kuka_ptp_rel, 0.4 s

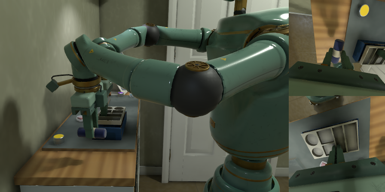R joints 108 -5 -108 61 -103 93 -143, 554 52 77, 0 0 -100, 3 100 0, 3. L joints 86 42 -70 88 124 -116 75, 558 230 91, -2 -14 -99, -14 -98 14, 27. Torso joints 253. Base. Camera 424 818 349, -1 -96 -26, -100 1 1

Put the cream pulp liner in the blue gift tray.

R: PTP_REL {A1 -0.32, A2 -0.12, A3 -0.12, A4 -0.40, A5 -0.06, A6 -0.19, A7 -0.16}
R: GRIP(4.2)
L: GRIP(23.0)
